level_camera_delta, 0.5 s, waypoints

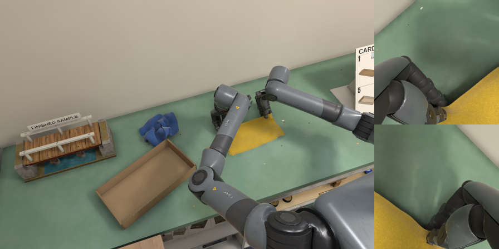R 268 995 852, 14 91 -38, -33 40 85, 0, tips 16 39 125, 24 51 125, 6 51 125, -13 48 121. L 93 996 785, 14 91 -38, 33 -40 -85, 0, tips 15 -37 123, 24 -50 125, 6 -51 125, -13 -48 120. Camera 1027, -5 77 63, 100 7 0

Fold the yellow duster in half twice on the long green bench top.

R498500504489500496512t501490499i501514501m500513500r499517501 L498500505489500495512t501509500i501491499m500487500r499484501
